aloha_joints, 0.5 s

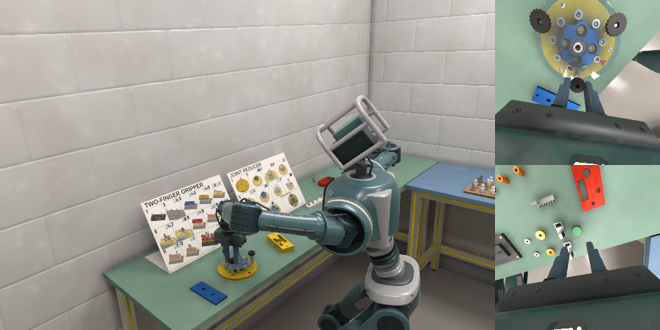R joints 76 108 -79 42 -86 92 -40, 80 -811 115, -1 0 -100, -44 -90 1, 34. L joints 114 41 -123 103 105 -71 144, 459 197 81, 0 0 -100, -100 2 0, 26. Torso joints 317. Base. Camera -166 1295 861, 42 -85 -31, -91 -42 -6
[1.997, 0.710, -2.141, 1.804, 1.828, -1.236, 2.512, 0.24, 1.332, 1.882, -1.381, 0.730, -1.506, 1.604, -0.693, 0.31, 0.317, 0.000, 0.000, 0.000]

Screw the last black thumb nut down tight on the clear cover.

[1.991, 0.708, -2.142, 1.800, 1.824, -1.231, 2.512, 0.00, 1.363, 1.874, -1.478, 0.730, -1.462, 1.551, -0.691, 0.34, 0.316, 0.000, 0.000, 0.000]
